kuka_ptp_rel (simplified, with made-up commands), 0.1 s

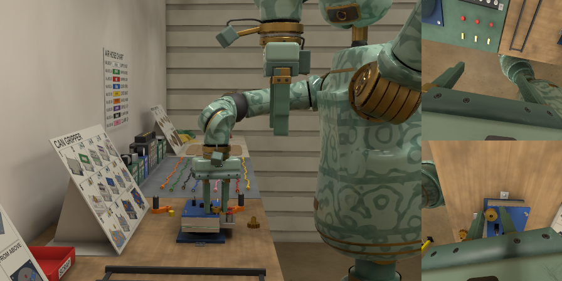R joints 87 5 -93 95 -133 104 129, 398 47 90, 1 0 -100, 95 31 1, 32. L joints 28 142 -20 127 160 -85 35, 275 414 325, 0 0 -100, 0 -100 0, 110. Torso joints 354. Base. Camera 324 1140 384, 8 -99 -12, -100 -8 0

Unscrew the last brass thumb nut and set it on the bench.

R: PTP_REL {A1 -1.27, A2 0.19, A3 1.48, A4 0.11, A5 -1.89, A6 1.81, A7 9.49}
